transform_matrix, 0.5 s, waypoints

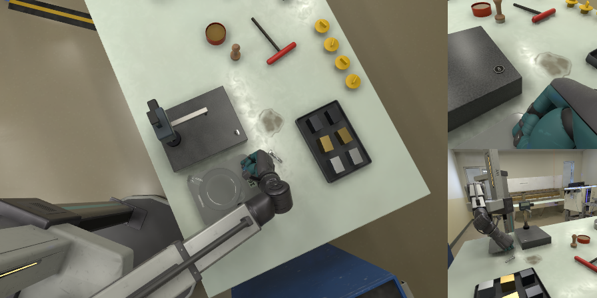R 304 556 27, -55 -18 -82, 9 96 -27, 0, tips 22 45 80, 18 47 118, 6 36 87, -9 32 78, -19 32 71. Camera 284 437 1033, -6 14 -99, 93 36 0
matrix: -0.833 0.093 -0.545 0.304 0.225 0.957 -0.181 0.556 0.505 -0.274 -0.818 0.027; gripper: 0.000; thumb: 0.022 0.045 0.080; index: 0.018 0.047 0.118; middle: 0.006 0.036 0.087; ring: -0.009 0.032 0.078; little: -0.019 0.032 0.071

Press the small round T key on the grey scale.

matrix: -0.834 0.093 -0.544 0.303 0.226 0.957 -0.183 0.555 0.504 -0.275 -0.819 0.028; thumb: 0.022 0.045 0.081; index: 0.017 0.051 0.119; ring: -0.009 0.031 0.078; little: -0.019 0.033 0.071
